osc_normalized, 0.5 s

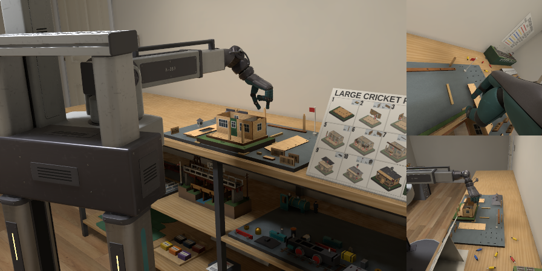R 668 -264 153, -1 0 -100, 27 -96 0, 4, tips 15 31 122, 15 65 123, 6 36 86, -9 31 79, -18 32 70. Base. Camera -1056 -818 550, 87 42 -27, 42 -91 -5

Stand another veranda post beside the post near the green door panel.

[0.399, -0.294, -0.092, 0.004, -0.003, 0.550, 0.90, 0.000, 0.000, 0.000, 0.000, 0.000, 0.000, 0.000, 0.000, 0.000, 0.000, 0.000, 0.000, 0.000, 0.000, 0.000, 0.000, 0.000, 0.000]
